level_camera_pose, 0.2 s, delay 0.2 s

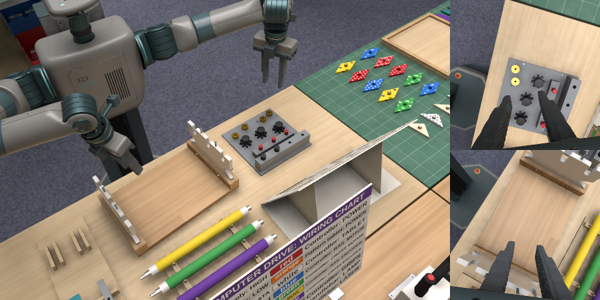R -303 819 650, 17 97 18, 84 -5 -54, 36. L 113 843 1013, 0 100 0, 86 0 -51, 45. Base. Camera 1902, -4 76 65, 100 6 0
R424705412517597518584495446036 L528711503500600500586500449045 B500500500

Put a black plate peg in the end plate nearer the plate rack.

R428704415523596518568498426036
